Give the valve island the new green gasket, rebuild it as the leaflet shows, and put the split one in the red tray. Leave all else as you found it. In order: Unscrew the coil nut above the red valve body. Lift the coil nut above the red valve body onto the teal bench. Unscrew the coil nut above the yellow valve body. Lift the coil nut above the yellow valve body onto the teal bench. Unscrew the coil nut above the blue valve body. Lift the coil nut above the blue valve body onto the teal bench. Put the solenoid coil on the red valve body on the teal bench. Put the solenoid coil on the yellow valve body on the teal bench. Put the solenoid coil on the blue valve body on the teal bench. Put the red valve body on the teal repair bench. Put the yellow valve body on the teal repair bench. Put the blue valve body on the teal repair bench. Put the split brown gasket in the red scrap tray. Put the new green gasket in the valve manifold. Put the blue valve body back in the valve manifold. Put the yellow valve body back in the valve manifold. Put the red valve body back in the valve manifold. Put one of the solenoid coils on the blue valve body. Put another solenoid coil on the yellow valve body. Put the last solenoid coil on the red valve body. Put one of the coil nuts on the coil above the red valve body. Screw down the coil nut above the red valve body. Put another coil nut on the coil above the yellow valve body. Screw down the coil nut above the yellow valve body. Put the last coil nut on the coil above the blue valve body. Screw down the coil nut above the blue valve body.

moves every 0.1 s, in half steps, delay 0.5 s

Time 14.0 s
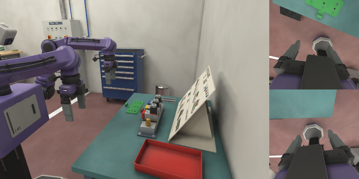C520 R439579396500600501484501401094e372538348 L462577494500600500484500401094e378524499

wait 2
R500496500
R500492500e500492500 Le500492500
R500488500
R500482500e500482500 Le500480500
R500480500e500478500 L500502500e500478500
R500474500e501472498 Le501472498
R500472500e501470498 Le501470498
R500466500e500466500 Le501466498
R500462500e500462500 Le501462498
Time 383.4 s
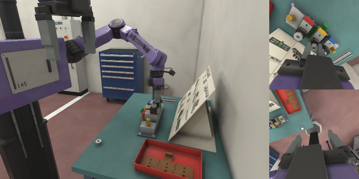C520 R464515345501600501452501412094e384473322 L526589443500600500493500600024e476501502

hold
hold
hold
hold
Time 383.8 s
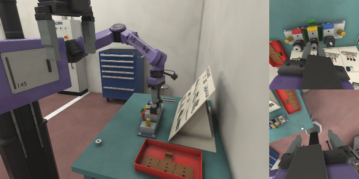C520 R464515345501600501452501412094e384473322 L526589443500600500574500567024e477507506

hold
L497498501500498500514
L497498501500498500510
L498498499500492500500
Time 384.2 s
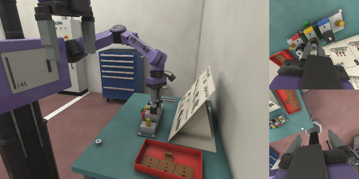C520 R464515345501600501452501412094e384473322 L526589443500600500584500555024e477508506

L498500499500456500500
L501500498500414500500e500486491
L501500498500380500500
L500500500500366500500
L500500500500364500500
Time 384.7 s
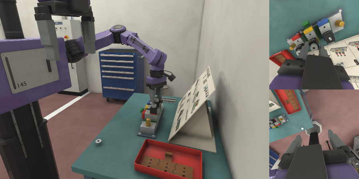C520 R464515345501600501452501412094e384473322 L526589443500600500583500555036e477507506

L500500500500364500500e499470481
L500498500500364500500
L499498502500362500500
L499498502500362500500
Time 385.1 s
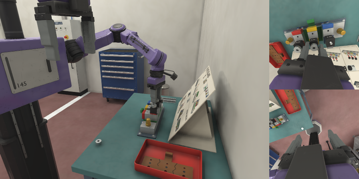C520 R464515345501600501452501412094e384473322 L526589443500600500557500582034e477505505

L500498500500362500500e494462469
L500500500500362500500
L500500500500362500500
L500500500500362500500
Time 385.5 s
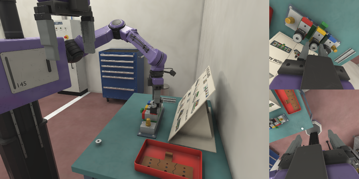C520 R464514345501600501452501412094e384473322 L526589443500600500482500598034e476500502

L500498500500364500500e492460452
L500498500500364500500
L500498500500364500500
L502498501500362500500
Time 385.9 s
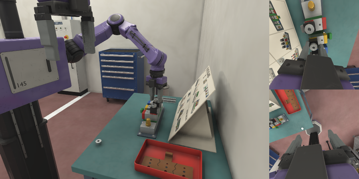C520 R464515345501600501452501412094e384473322 L525589444500600500417500556034e475494497

L502498501500362500500e489468441
L502500501500362500500
L500500500500364500500
L500500500500364500500
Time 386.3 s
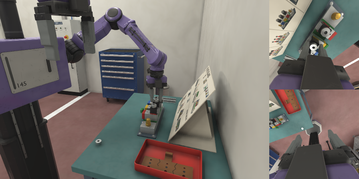C520 R464515345501600501452501412094e384473322 L525589443500600500404500471034e473485487

L498500499500364500500
L498500499500364500500
L500500500498364499500e487490442
L500500500500364500500
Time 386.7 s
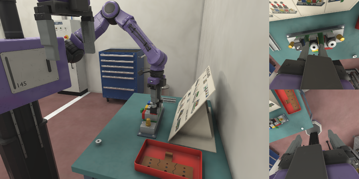C520 R464514345501600501452501412094e384473322 L525589443500600500445500416034e472481479

L500500500500362500500
L500500500500362500500
L500498500500362500500
L500498500500364500500
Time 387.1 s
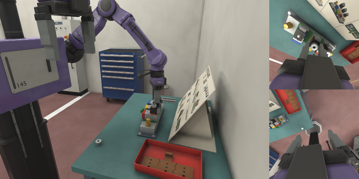C520 R464515345501600501452501412094e384473322 L525589443500600500520500402034e469477468

L500500500500364500500
L502500501501364498500e487508449
L502500501501364498500
L500500500500364500500
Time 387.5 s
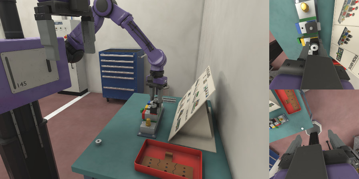C520 R464515345501600501452501412094e384473322 L526589443500600500584500446034e467476458

L500500500500370500500
L501498498500406500500
hold
hold
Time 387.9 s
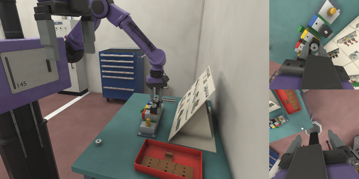C520 R464514345501600501452501412094e384473322 L526589443500600500598500522034e464477448

hold
L499500502
hold
hold
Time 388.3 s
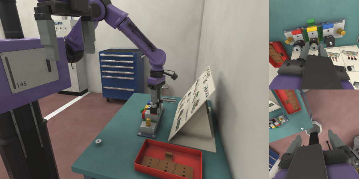C520 R464515345501600501452501412094e384473322 L526589443500600500558500581034e462479441

hold
hold
L500502500
hold
hold
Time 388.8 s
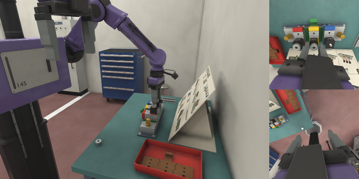C520 R464515345501600501452501412094e384473322 L526589443500600500552500585034e462479440

hold
L500500500500500500493
hold
hold
L500500500500500500493
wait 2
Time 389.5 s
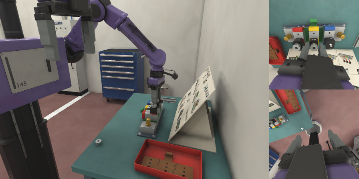C520 R464515345501600501452501412094e384473322 L526589443500600500552500585034e462480440

hold
L500500500500500500493
L500500500500500500504
hold
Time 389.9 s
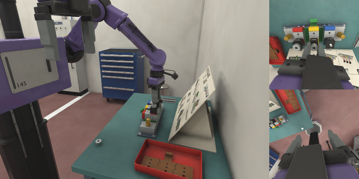C520 R464515345501600501452501412094e384473322 L526589443500600500552500585025e462480440

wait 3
L499500502500516500500
L499502502500536500500
L499502502500572500500
L498502499500606500500
L498502499500630500500
L498502499500640500500
L498502499500642500500
L497502501500642500500
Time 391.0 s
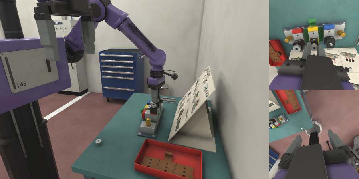C520 R464515345501600501452501412094e384473322 L526589443500600500562500579025e463479441

L497502501499642502500
L497502501499642502500
L497502501499644502500e518502574
L497502501499644502500
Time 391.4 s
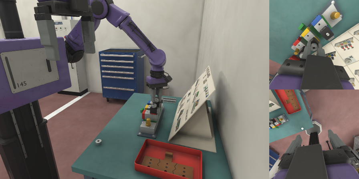C520 R464515345501600501452501412094e384473322 L526589443500600501598500518025e464477447

L497502501499644502500
L497502501499642502500
L497502501501642503500
L497502501501642503500
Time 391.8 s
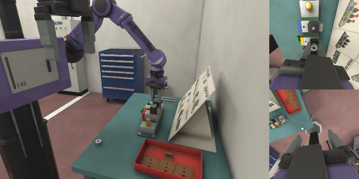C520 R464515345501600501452501412094e384473322 L526589443501600501581500441025e467476456

L497502501501644503500e517528572
L497502501499644502500
L497500501499642502500
L497500501499642502500
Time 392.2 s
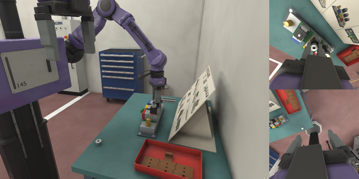C520 R464515345501600501452501412094e384473322 L526589443501600500511500401025e469477468

L497500501500642500500e514542565
L497500501500644500500
L497500501500644500500
L497500501500642500500
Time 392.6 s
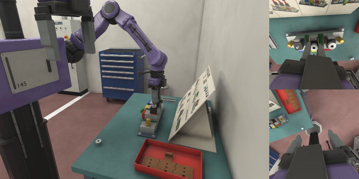C520 R464515345501600501452501412094e384473322 L526589443500600500427500431025e473482482

L497500501500642500500e509548549
L496500503499642502500
L499500502499642502500
L499500502500642500500
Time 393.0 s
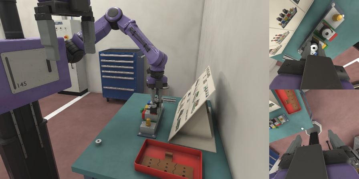C520 R464515345501600501452501412094e384473322 L526590443500600500400500496025e474487490

L499500502500642500500
L499500502500644500500e503540527
L499500502500644500500
L499500502500644500500
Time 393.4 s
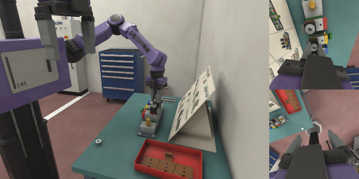C520 R464515345501600501452501412094e384473322 L526590443500600500429500571025e476495498

L499500502500642500500
L499500502500634500500
L499500502500598500500e500524512
hold
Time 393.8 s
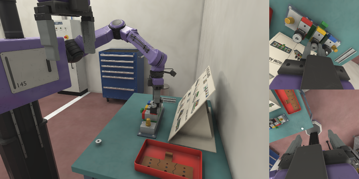C520 R464515345501600501452501412094e384473322 L526590443500600500504500600025e477501502

hold
hold
hold
hold
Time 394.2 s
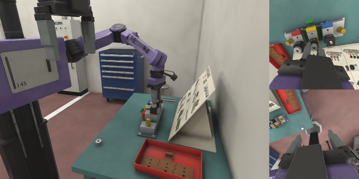C520 R464515345501600501452501412094e384473322 L526590443500600500578500563025e477507506

hold
L497498501500500500514
L497498501500500500509
hold
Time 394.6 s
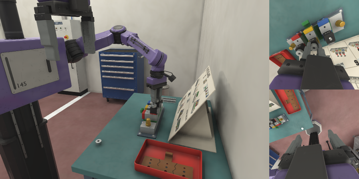C520 R464515345501600501452501412094e384473322 L526590443500600500583500555025e477508506

hold
L500500500500492500500
L501500498500456500500
L501500498500414500500
L500500500500382500500
L500498500500368500500e499474486
